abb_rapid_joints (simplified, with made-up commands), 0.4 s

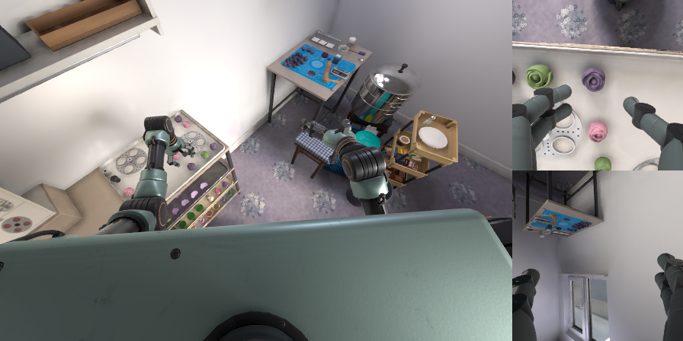R joints -18 19 140 3 -56 -73, 501 -274 1198, 91 0 -42, 0 100 0, 126, tips 0 -75 146, 12 74 147, -12 74 147. L joints 24 9 70 8 -94 -48, 543 307 948, 0 1 -100, -71 71 1, 57, tips 0 38 146, 12 -37 146, -12 -37 146. Torso joints 918. Base. Camera 117 -10 1658, 43 -3 -90, -7 -100 0
T_ROB_R: MoveAbsJ [-18.1,19.2,139.9,2.9,-56.3,-72.7], v10, fine, tool0;
T_ROB_R: g_MoveTo 126.1;
T_ROB_R: Set_thumb [0.0,-74.9,145.6];
T_ROB_R: Set_index [11.5,73.6,146.7];
T_ROB_R: Set_middle [-11.5,73.6,146.7];
T_ROB_L: MoveAbsJ [23.6,9.1,70.4,8.2,-94.3,-48.0], v10, fine, tool0;
T_ROB_L: g_MoveTo 57.1;
T_ROB_L: Set_thumb [0.0,37.6,145.5];
T_ROB_L: Set_index [11.5,-36.6,146.4];
T_ROB_L: Set_middle [-11.5,-36.5,146.3];
Set_torso [917.8];
Set_base [0.0,0.0,0.0];

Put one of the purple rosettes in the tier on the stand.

T_ROB_R: MoveAbsJ [-18.0,19.4,139.7,2.9,-56.3,-72.4], v30, fine, tool0;
T_ROB_L: MoveAbsJ [23.7,9.0,70.3,8.1,-94.2,-48.0], v30, fine, tool0;
T_ROB_L: g_MoveTo 57.3;
T_ROB_L: Set_thumb [0.0,37.8,145.5];
T_ROB_L: Set_index [11.5,-36.8,146.4];
T_ROB_L: Set_middle [-11.5,-36.7,146.3];
Set_base [1.4,-5.1,-1.0];
